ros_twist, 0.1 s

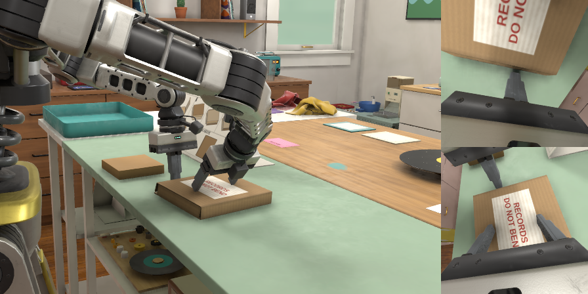R 433 144 46, -15 64 -75, 97 22 0, 90. L 375 270 20, 3 -11 -99, -97 -25 0, 0. Base. Camera 37 -927 402, 35 91 -23, 94 -35 2

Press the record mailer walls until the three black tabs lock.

right_twist: {linear: {x: -0.007, y: 0.008, z: 0.010}, angular: {x: 0.00, y: 0.00, z: 0.00}}
right_gripper: {position: 0.090}
left_twist: {linear: {x: 0.007, y: -0.023, z: -0.009}, angular: {x: 0.00, y: 0.00, z: 0.00}}
left_gripper: {position: 0.000}
cmd_vel: {linear: {x: 0.000, y: 0.000}, angular: {z: 0.00}}
